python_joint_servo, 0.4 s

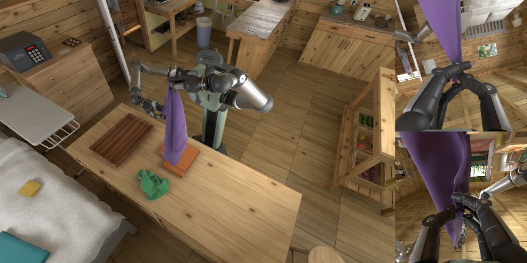R joints 111 61 -109 114 9 41 8, 496 -34 462, -5 100 -4, -100 -5 -4, 0, tips 0 -8 145, 23 -8 142, 0 9 149, -23 -5 143. L joints 143 43 -91 73 -44 58 -2, 530 93 780, 24 -92 -31, 94 15 29, 0, tips 0 -1 141, 23 10 141, 0 -14 151, -23 10 141. Torso joints 728. Base. Camera 1009 566 1312, -50 -34 -80, -58 81 2
right.servo_j([1.933, 1.067, -1.902, 1.988, 0.165, 0.722, 0.131])
right.gripper.move(0.000)
right.move_thumb(0.000, -0.008, 0.145)
right.move_index(0.023, -0.008, 0.142)
right.move_middle(0.000, 0.009, 0.149)
right.move_ring(-0.023, -0.005, 0.143)
left.servo_j([2.500, 0.747, -1.587, 1.273, -0.772, 1.010, -0.028])
left.gripper.move(0.000)
left.move_thumb(0.000, -0.001, 0.141)
left.move_index(0.023, 0.010, 0.141)
left.move_middle(0.000, -0.014, 0.151)
left.move_ring(-0.023, 0.010, 0.141)
torso.move(0.728)
base.move(0.000, 0.000, 0.000)

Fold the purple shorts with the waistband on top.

right.servo_j([2.066, 1.091, -1.919, 1.970, 0.012, 0.739, 0.047])
right.move_thumb(0.000, 0.012, 0.133)
right.move_index(0.023, -0.009, 0.142)
right.move_middle(0.000, -0.012, 0.140)
right.move_ring(-0.023, -0.008, 0.141)
left.servo_j([2.588, 0.763, -1.704, 1.270, -0.824, 1.037, -0.146])
left.move_thumb(0.000, -0.013, 0.133)
left.move_index(0.023, 0.010, 0.142)
left.move_middle(0.000, 0.010, 0.140)
left.move_ring(-0.023, 0.011, 0.140)
